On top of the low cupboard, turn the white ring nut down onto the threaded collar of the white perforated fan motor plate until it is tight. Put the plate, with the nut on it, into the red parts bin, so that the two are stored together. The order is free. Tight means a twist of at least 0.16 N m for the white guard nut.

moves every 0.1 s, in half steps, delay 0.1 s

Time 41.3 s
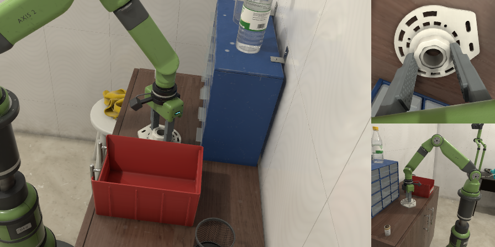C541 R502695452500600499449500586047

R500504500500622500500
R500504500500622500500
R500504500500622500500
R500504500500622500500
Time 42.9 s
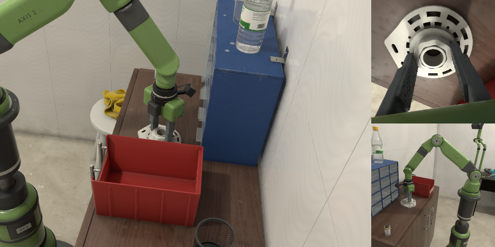C541 R502695452500600501570501429047

hold
hold
R500500500500500500500
hold
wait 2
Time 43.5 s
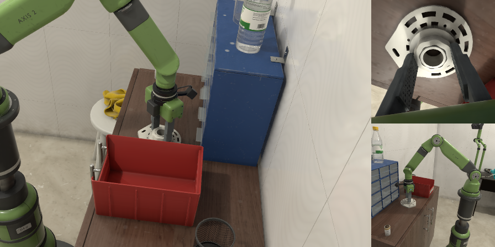C541 R502695452500600501565501424047

R500500500500500500515
hold
hold
hold
R500500500500496500500
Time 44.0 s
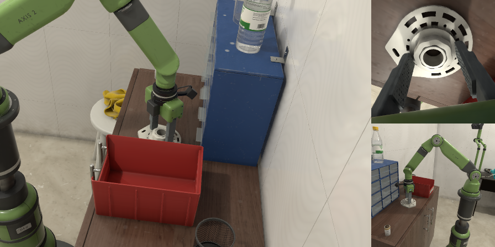C541 R502695452500600501564501424062

R500500500500476500500
R498500499500452500500
R498500499500420500500
R501498498500398500500
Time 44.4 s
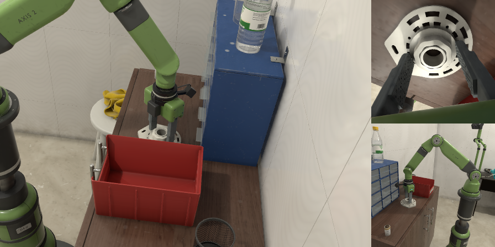C541 R502695452500600501574501433062

R501498498500382500500
R500498500500378500500
R500500500500378500500
R500500500500378500500
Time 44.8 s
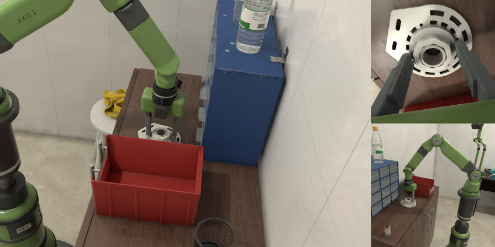C541 R502695452500600500600500507062

R500502500500378500500
R499500502500378500500
R499500502500380500500
R499500502500380500500
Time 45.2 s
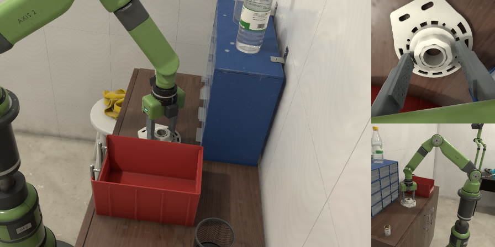C541 R502695452499600500566500575062

R500500500500378500500
R500500500500378500500
R500500500499378502500
R500500500499378502500
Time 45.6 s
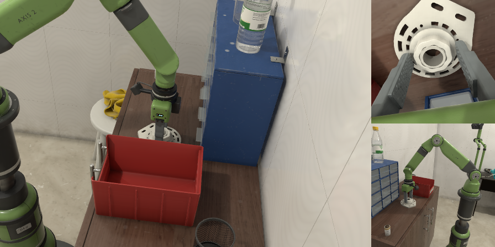C541 R502695452500600500503500600062

R500500500500380500500
R500500500500380500500
R500500500500378500500
R500500500500382500500
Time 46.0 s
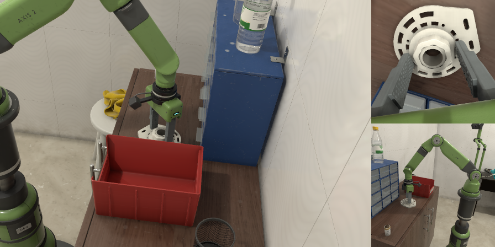C541 R502695452500600499425501566062

R500500500500400500500
R501500498500424500500
R501500498500456500500
hold
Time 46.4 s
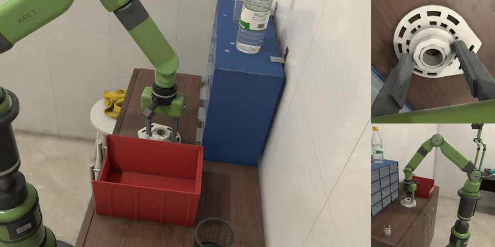C541 R502695452500600499401501512062

hold
R500500500500500500471
hold
hold
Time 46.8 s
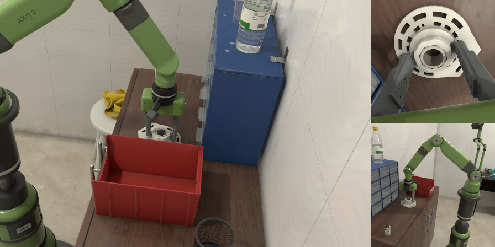C541 R502695452500600499400501507062

hold
hold
hold
R500500500500504500500
